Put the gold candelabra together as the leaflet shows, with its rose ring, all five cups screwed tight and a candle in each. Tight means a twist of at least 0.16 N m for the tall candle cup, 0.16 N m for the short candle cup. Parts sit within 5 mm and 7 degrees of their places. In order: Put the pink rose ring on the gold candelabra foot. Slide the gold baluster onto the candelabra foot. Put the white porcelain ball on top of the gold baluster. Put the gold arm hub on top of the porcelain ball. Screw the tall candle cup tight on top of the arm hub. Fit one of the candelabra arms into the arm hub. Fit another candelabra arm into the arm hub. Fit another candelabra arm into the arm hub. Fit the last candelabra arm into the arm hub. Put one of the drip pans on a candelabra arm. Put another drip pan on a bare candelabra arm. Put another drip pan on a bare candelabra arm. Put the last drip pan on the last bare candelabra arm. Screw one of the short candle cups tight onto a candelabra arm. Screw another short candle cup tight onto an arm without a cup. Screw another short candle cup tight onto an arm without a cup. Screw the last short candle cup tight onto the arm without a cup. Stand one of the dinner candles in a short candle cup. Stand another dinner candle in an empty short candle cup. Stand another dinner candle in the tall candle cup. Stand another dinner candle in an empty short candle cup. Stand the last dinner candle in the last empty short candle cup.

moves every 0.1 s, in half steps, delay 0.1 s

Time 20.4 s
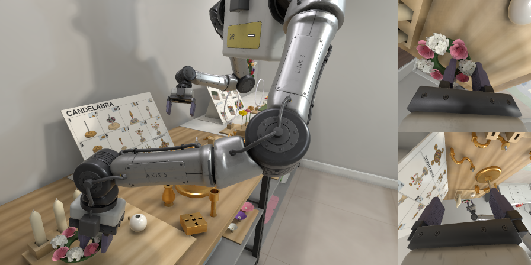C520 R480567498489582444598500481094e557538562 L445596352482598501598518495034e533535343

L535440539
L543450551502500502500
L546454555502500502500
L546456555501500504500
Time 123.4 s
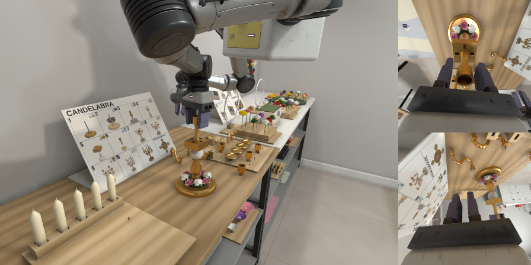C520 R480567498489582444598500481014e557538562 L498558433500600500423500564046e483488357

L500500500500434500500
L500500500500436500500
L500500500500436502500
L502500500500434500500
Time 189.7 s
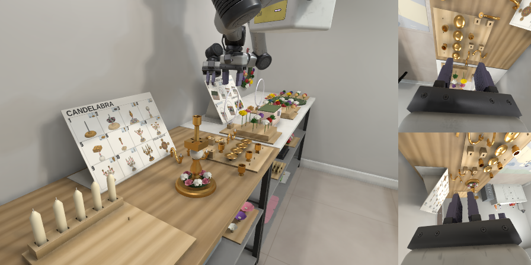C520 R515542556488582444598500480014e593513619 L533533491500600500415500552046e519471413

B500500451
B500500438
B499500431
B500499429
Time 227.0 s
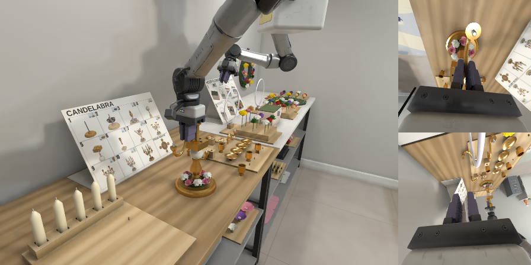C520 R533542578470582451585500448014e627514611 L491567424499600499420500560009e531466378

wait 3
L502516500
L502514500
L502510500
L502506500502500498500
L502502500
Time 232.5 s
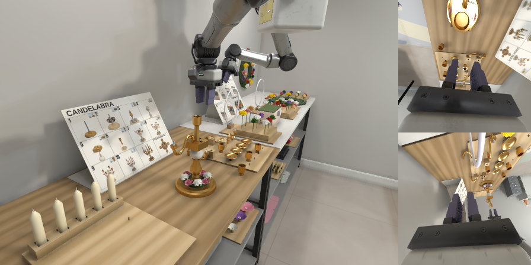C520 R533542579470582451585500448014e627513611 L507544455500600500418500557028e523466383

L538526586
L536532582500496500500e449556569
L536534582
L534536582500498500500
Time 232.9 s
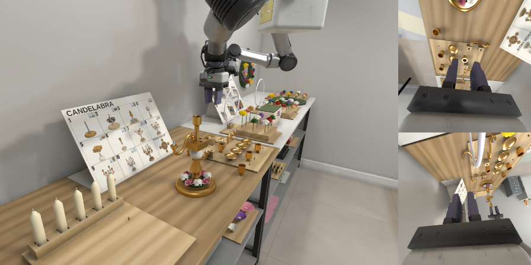C520 R533542579470582451585500448014e627514611 L515549472500600500416500555028e513477397

L536536582
L536536582500498500500
L534534582500496500500
L534534582
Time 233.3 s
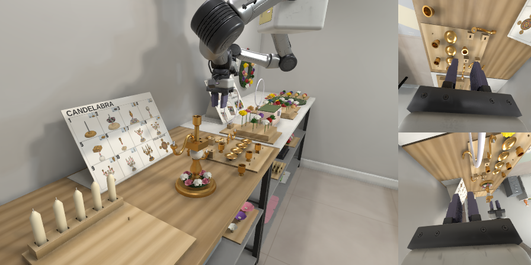C520 R533542579470582451585500448014e627514611 L522556489500600500416500554028e508490413

L534536582
L534536582500498500500
L534536582500496500500
L534536582e508544586
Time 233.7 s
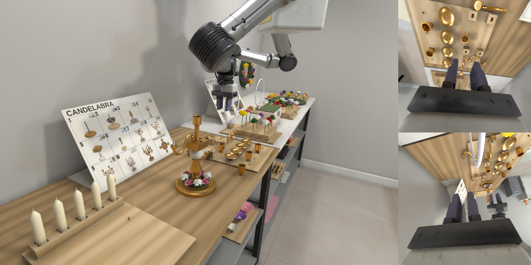C520 R533542579470582451585500448014e627514611 L529564506500600500415500552028e508501431

L535538580502498500500
L531544577502498500500
L530556569
L526568556500498500500
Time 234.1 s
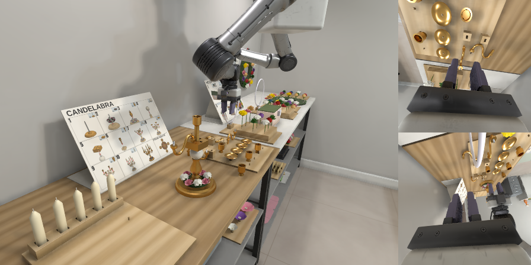C520 R533542579470582451585500448014e627514611 L536573522500600500414500551028e512510448

L524578542
L520576529
L515568520
L508548515
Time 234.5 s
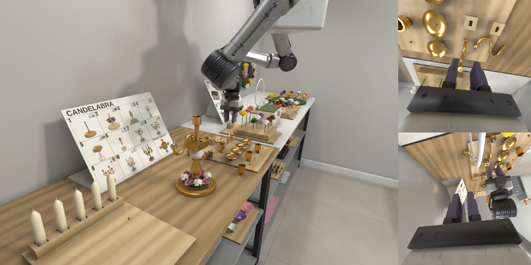C520 R533542579471582451585500448014e627514611 L541588530500600500413500550028e520517456

L505530509
L501514504
hold
hold
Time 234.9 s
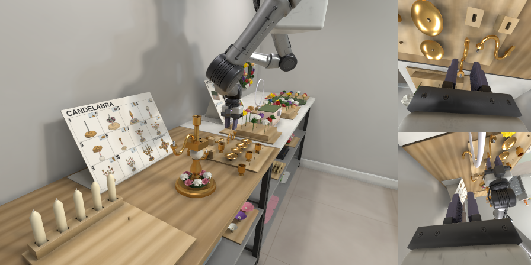C520 R533542579470582451585500448014e627514611 L542594532500600500413500550028e522518458

hold
hold
L500506500
L500514500e499500506
L502524500
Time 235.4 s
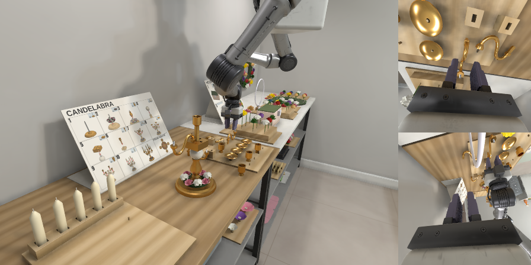C520 R533542579470582451585500448014e627514611 L542595532500600500413500550028e522518458

L502532500
L502540500
L502540500
L500530500
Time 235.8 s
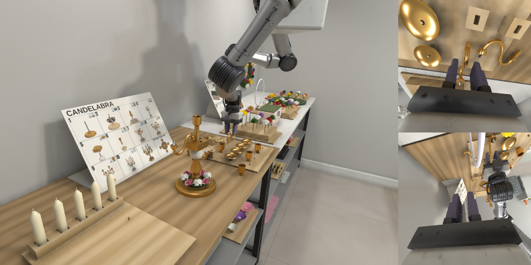C520 R533542579470582451585500448014e627514611 L542602532500600500413500550028e524520460

L500518500
hold
L500502500
hold
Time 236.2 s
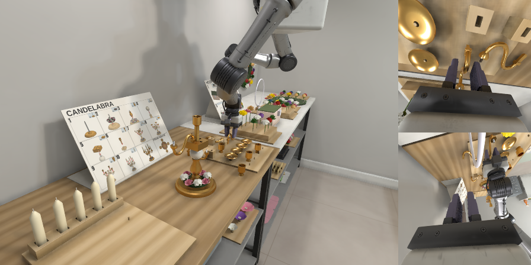C520 R533542579470582451585500448014e627514611 L542605532500600500413500550028e525521461

hold
L500500500500500500472
hold
hold
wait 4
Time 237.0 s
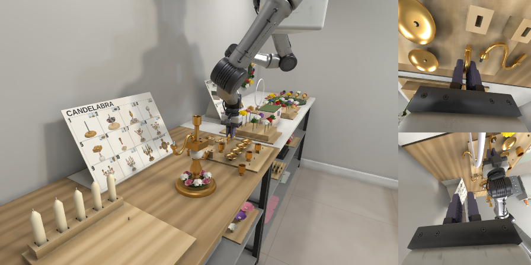C520 R533542579470582451585500448014e627514611 L542605532500600500413500550010e525521461

hold
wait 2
L500492500
L500482500
L498462500
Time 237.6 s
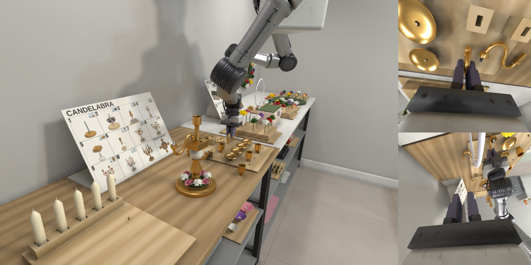C520 R533542579470582451585500448014e627514611 L542603532500600500413500550009e525520461

L496444499
L489432490500494500500
L483430477500488498500
L472438459500478500500e471476447
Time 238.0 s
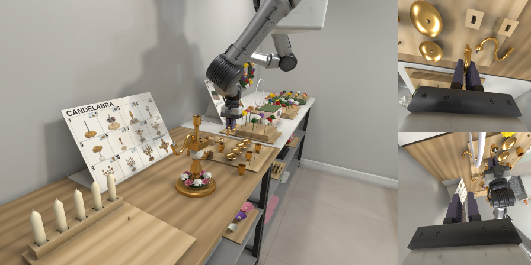C520 R533542579470582451585500448014e627514611 L540590530500600501411500546009e520517455

L463448448500470500500
L458456443500466500500
L456458441498466498500
L454458441498466500500
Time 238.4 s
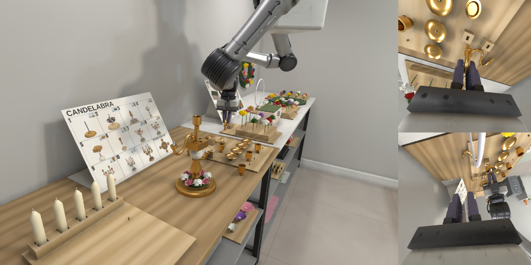C520 R533542579470582451585500448014e627514611 L532580519501600500403500526009e516513441

L454458441500466500500
L456458439500466500500
L457458437500466500500
L454458439500466500500
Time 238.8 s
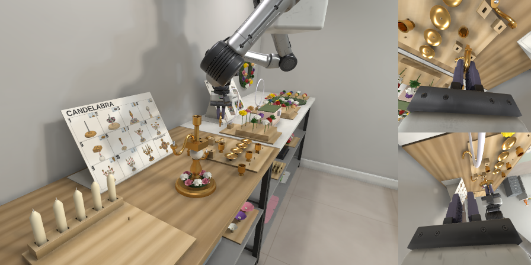C520 R533542579470582451585500448014e627514611 L523572506500600500400500502009e516507427

L456460439500466500500
L454464439498466500500e501466439
L455470437498466500500
L451476434500466500500
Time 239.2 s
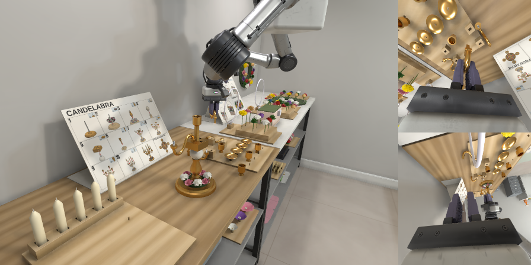C520 R533542579470582451585500448014e627514611 L514564494500600500403500478009e517501414

L454484431500466500500
L452488428500466500500
L450490428500466500500
L450490428500466500500
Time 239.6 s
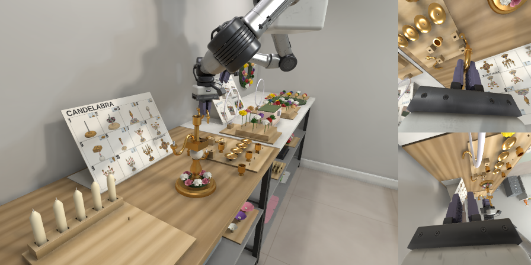C520 R533542579470582451585500448014e627514611 L504561479501600500411501455009e521495402

L452490430500466500500
L452490430498466500500
L452488430498466500500
L450488428500466500500e515466466
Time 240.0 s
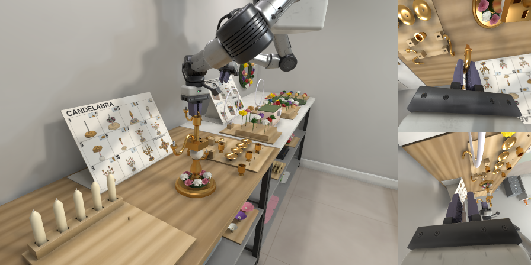C520 R533542579470582451585500448014e627514611 L494559465501600500424501435009e525489393

L452490428500466502500
L460496425500472502500
L477504424500480500500
L492510428500488500500
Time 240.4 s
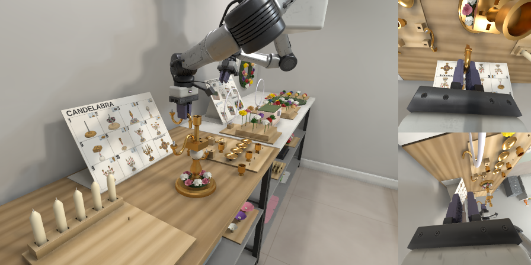C520 R533542579470582451585500448014e627514611 L486558450501600500439501421009e529483387

L505516438
L512516461
L515514480
L509508493
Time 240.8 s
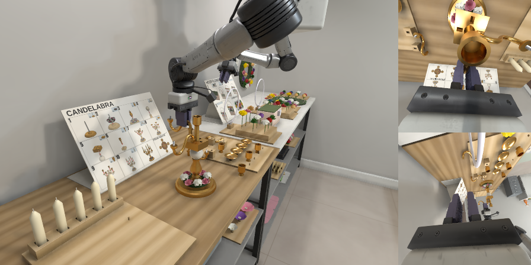C520 R533542579470582451585500448014e627514611 L488561441500600500441500420009e534481383

hold
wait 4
L500500500
L500502500
L500506500
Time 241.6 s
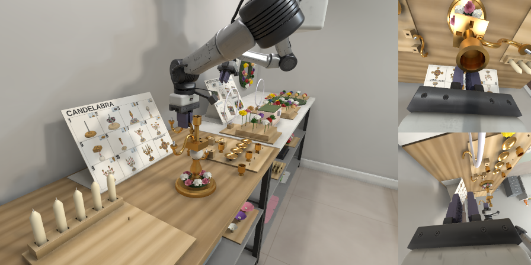C520 R533542579470582451585500448014e627514611 L488562441500600500441500420009e535481383

L500508502
L500508502
L500508500
L500508498
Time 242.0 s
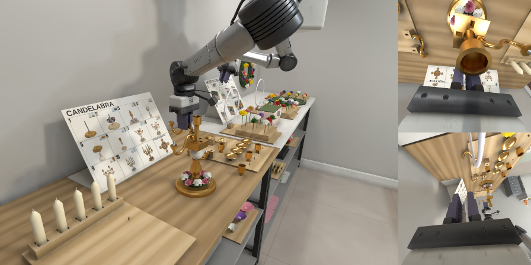C520 R533542579470582451585500448014e627514611 L488563441501600500441500420009e534482383

L500510500
L500510500
L500508500
L500508500
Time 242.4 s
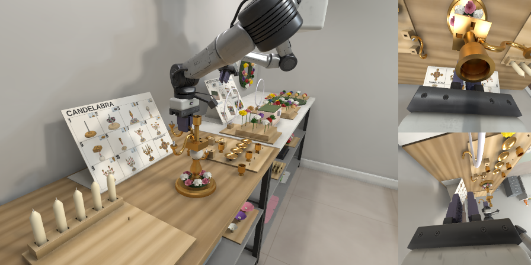C520 R533542579470582451585500448014e627514611 L488565441500600500441500420009e534483384

L500510498
L500510498
L500508500
L500508500
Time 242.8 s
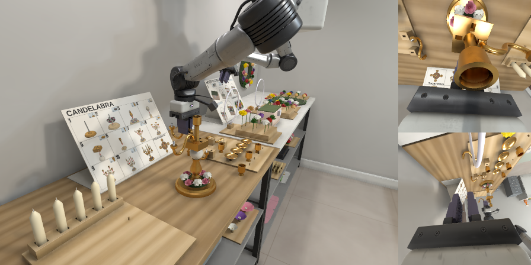C520 R533542579470582451585500448014e627514611 L488567441500600500441500420009e534484384

L498508500
L498508500
L498506500
hold
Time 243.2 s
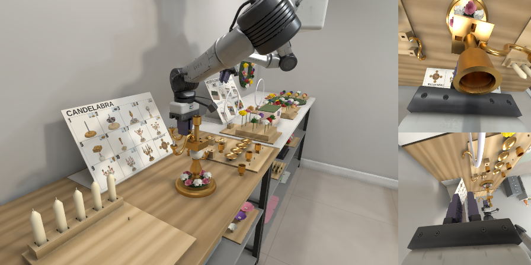C520 R533542579470582451585500448014e627513611 L488568441501600500441500419009e534484385

L500508500
hold
L500500500500500500500
hold
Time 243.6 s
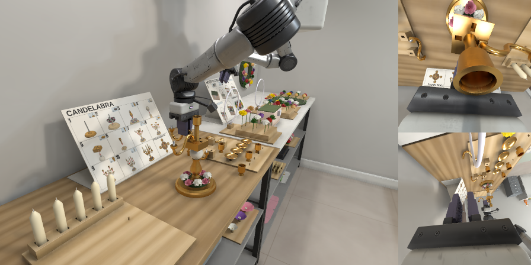C520 R533542579470582451585500448014e627514611 L488568441501600500441500420009e534485385

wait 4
L500500500500500500514
L500500500500500500511
hold
hold
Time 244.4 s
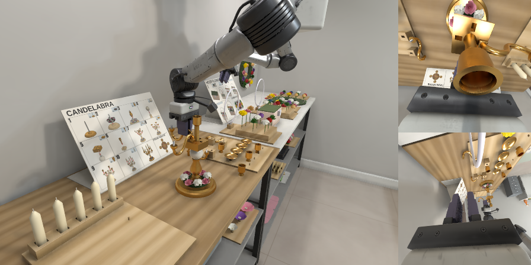C520 R533542579470582451585500448014e627514611 L488568441501600500441500419012e534485385

hold
hold
hold
hold
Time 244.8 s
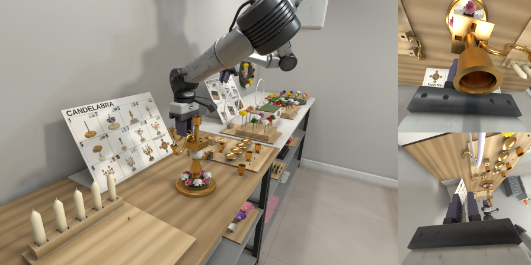C520 R533542579470582451585500448014e627514611 L488568441501600500441500419023e534485385

hold
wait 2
L500494500
L498486500
L496472499
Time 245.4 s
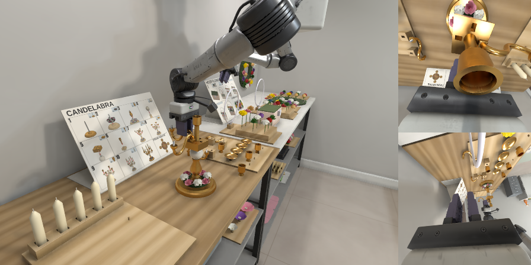C520 R533542579470582451585500448014e627514611 L488568441501600500441500419020e534484384

L494464499
L488462488
L480468473
L478480458
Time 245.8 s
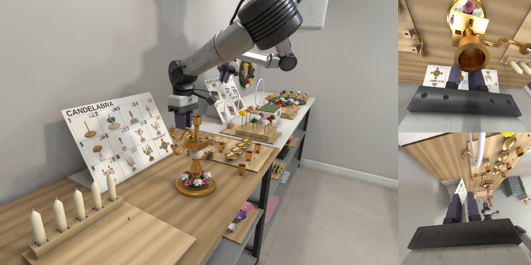C520 R533542579470582451585500448014e627514611 L486561439501600500441500419020e534480382

L483492449
L502502448
L521504453
L534506461
